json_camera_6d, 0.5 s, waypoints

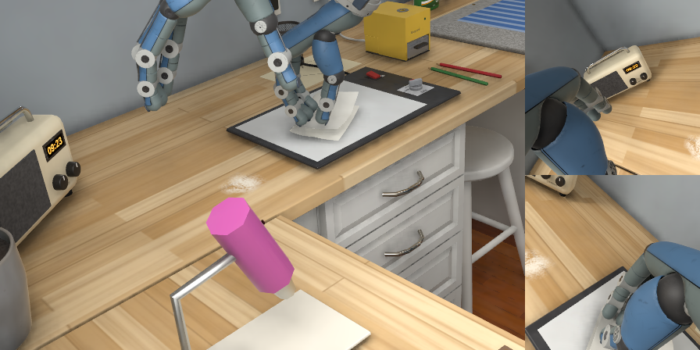R 94 -119 1352, 12 91 40, -90 -7 43, 13, tips 26 56 198, 37 95 200, 7 94 199, -22 95 194. L -55 -133 1011, 11 87 47, 99 -6 -13, 154, tips 27 17 196, 37 -167 198, 7 -168 200, -22 -169 194. Camera 1368, -11 -87 -47
{"right": {"position": [0.094, -0.119, 1.352], "rotation": [-0.422, 0.412, -0.807, -0.898, -0.072, 0.433], "gripper": 0.013, "thumb": [0.026, 0.056, 0.198], "index": [0.037, 0.095, 0.200], "middle": [0.007, 0.094, 0.199], "ring": [-0.022, 0.095, 0.194]}, "left": {"position": [-0.055, -0.133, 1.011], "rotation": [0.083, -0.484, 0.871, 0.990, -0.061, -0.128], "gripper": 0.154, "thumb": [0.027, 0.017, 0.196], "index": [0.037, -0.167, 0.198], "middle": [0.007, -0.168, 0.200], "ring": [-0.022, -0.169, 0.194]}}

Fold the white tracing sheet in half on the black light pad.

{"right": {"position": [0.097, -0.107, 1.358], "rotation": [-0.423, 0.411, -0.807, -0.898, -0.072, 0.434], "gripper": 0.013, "thumb": [0.026, 0.055, 0.198], "index": [0.037, 0.095, 0.200], "middle": [0.007, 0.094, 0.199], "ring": [-0.022, 0.096, 0.194]}, "left": {"position": [-0.054, -0.133, 1.011], "rotation": [0.082, -0.484, 0.871, 0.990, -0.060, -0.127], "gripper": 0.154, "thumb": [0.026, 0.017, 0.196], "index": [0.037, -0.167, 0.198], "middle": [0.007, -0.168, 0.200], "ring": [-0.022, -0.169, 0.194]}}
